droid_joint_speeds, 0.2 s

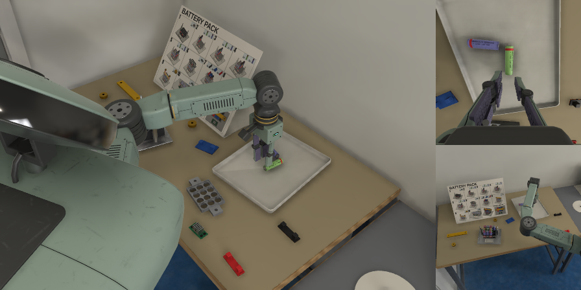R joints -32 93 83 90 89 93 155, 781 -133 62, 6 -3 -100, -55 -84 -1, 25. Torso joints 621. Base. Camera -119 -362 925, 69 29 -67, 39 -92 0

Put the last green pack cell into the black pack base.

[-0.05, -0.05, 0.02, 0.09, 0.07, -0.09, -0.02, 0.79, -0.002, 0.000, 0.000, 0.00]
